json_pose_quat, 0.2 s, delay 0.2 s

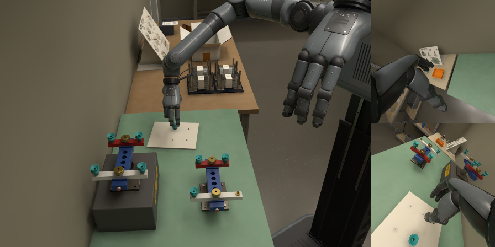R 463 -465 112, 0 1 -100, 59 81 0, 43, tips 17 17 124, 26 76 124, 6 77 124, -13 40 67. L 573 217 588, 0 0 -100, -95 -31 0, 96, tips 17 13 122, 29 -106 123, 6 -107 125, -18 -107 121. Base. Camera 982 519 875, -40 -71 -58, -85 52 -4
{"right": {"position": [0.463, -0.465, 0.112], "rotation": [0.002, -0.309, -0.951, -0.003], "gripper": 0.043, "thumb": [0.017, 0.017, 0.124], "index": [0.026, 0.076, 0.124], "middle": [0.006, 0.077, 0.124], "ring": [-0.013, 0.040, 0.067]}, "left": {"position": [0.573, 0.217, 0.588], "rotation": [0.002, -0.809, 0.587, 0.001], "gripper": 0.096, "thumb": [0.017, 0.013, 0.122], "index": [0.029, -0.106, 0.123], "middle": [0.006, -0.107, 0.125], "ring": [-0.018, -0.107, 0.121]}, "base": [0.000, 0.000, 0.000]}

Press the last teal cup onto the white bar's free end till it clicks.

{"right": {"position": [0.436, -0.531, 0.077], "rotation": [0.004, -0.309, -0.951, -0.001], "gripper": 0.044, "thumb": [0.016, 0.017, 0.124], "index": [0.026, 0.077, 0.125], "middle": [0.006, 0.076, 0.124]}, "left": {"position": [0.573, 0.217, 0.589]}}
